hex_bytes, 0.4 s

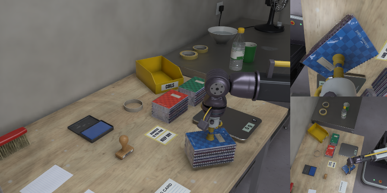R 193 551 704, 0 100 0, -96 0 28, 0. Camera 636, -1 49 87, 100 2 0

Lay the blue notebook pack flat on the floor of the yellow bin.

7BF81F519800800800FFF
